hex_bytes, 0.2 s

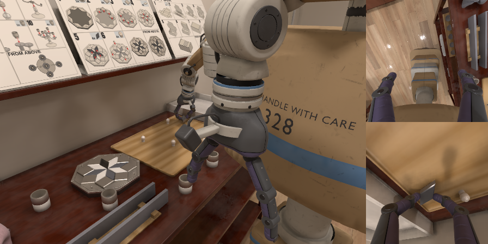R 8 483 1175, -12 95 31, -93 0 -35, 24, tips 0 -22 146, 0 19 146. L 66 244 279, 0 100 0, -64 0 77, 126, tips 0 75 146, 0 -74 147. Base. Camera 1276, 0 40 92, 100 -1 0

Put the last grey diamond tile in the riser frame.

7E583A74D7FA7FF7E4EBE800800800800800800800800800800800800000800800800800800800800800800
